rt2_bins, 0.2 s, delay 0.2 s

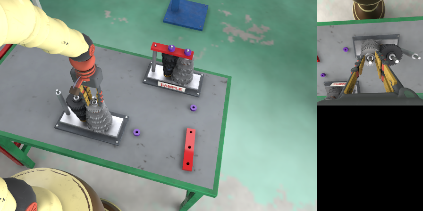R 468 19 208, -1 0 -100, -3 100 0, 35. Base. Camera 31 -310 1007, 53 9 -85, 28 -96 7

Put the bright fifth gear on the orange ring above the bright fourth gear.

0 128 128 128 128 128 128 160 128 128 128
